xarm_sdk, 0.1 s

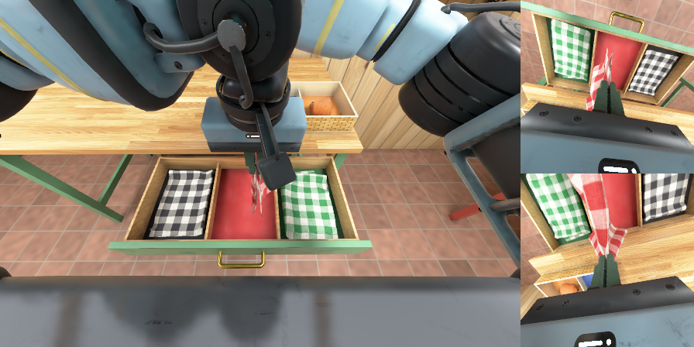R 581 11 1008, 4 0 -100, 1 100 0, 2. L 383 7 1010, 12 0 -99, 0 100 0, 3. Base. Head 0 55. Camera 204 0 1244, 57 0 -82, 0 -100 0
right.set_servo_cartesian([580.9, 10.6, 1008.4, -179.9, 2.3, 179.6])
right.set_gripper_position(16)
left.set_servo_cartesian([383.1, 7.4, 1009.8, 179.8, 7.1, -180.0])
left.set_gripper_position(20)
base.move(0.0, 0.0, 0.0)
head.move(0.1, 55.0)

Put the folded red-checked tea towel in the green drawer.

right.set_servo_cartesian([579.9, 1.6, 1003.4, -179.9, 2.3, 179.7])
right.set_gripper_position(0)
left.set_servo_cartesian([382.1, -2.6, 1003.8, 179.7, 7.1, -179.9])
left.set_gripper_position(0)
base.move(0.0, 0.1, 0.0)
